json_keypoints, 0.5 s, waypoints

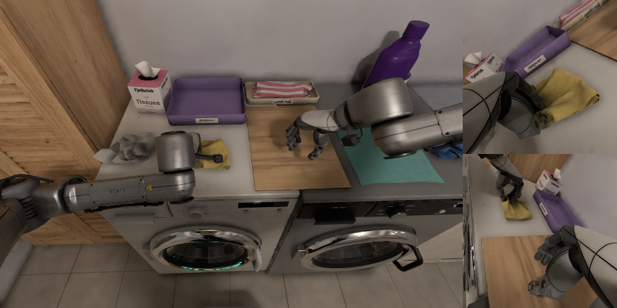R 545 -195 93, 0 0 -100, 70 71 0, 39, tips 14 23 134, 25 79 135, 6 78 136, -11 79 131. L 567 107 17, 10 1 -100, -99 -8 -10, 5, tips 18 -44 130, 24 -64 133, 6 -66 134, -11 -66 132. Base. Head 0 49. Camera 134 -1 550, 66 0 -75, 0 -100 0
{"right": {"points": [545.5, -195.4, 212.6, 524.4, -216.4, 92.7, 565.9, -173.9, 92.6], "thumb": [14.0, 23.0, 134.2], "index": [25.0, 78.7, 135.4], "middle": [6.4, 78.5, 135.6], "ring": [-11.1, 79.0, 131.3]}, "left": {"points": [554.9, 106.0, 136.0, 554.4, 106.0, 15.4, 579.0, 107.9, 17.9], "thumb": [17.8, -44.0, 130.2], "index": [23.9, -63.6, 133.2], "middle": [6.5, -66.2, 133.7], "ring": [-10.9, -66.4, 131.6]}, "base": [0.0, 0.0, 0.000], "head": [0.000, 0.851]}

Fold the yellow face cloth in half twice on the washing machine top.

{"right": {"points": [544.9, -195.5, 213.0, 523.9, -216.4, 93.0, 565.4, -174.1, 93.0], "thumb": [14.4, 23.1, 134.3], "index": [25.0, 78.9, 135.4], "middle": [6.4, 78.3, 135.6], "ring": [-11.1, 78.9, 131.3]}, "left": {"points": [557.3, 106.0, 133.3, 560.1, 106.2, 12.9, 579.9, 107.7, 15.0], "thumb": [17.8, -52.8, 127.7], "index": [23.5, -56.0, 131.7], "middle": [6.5, -62.0, 132.8], "ring": [-10.9, -61.5, 131.6]}, "base": [0.1, -0.1, 0.000]}
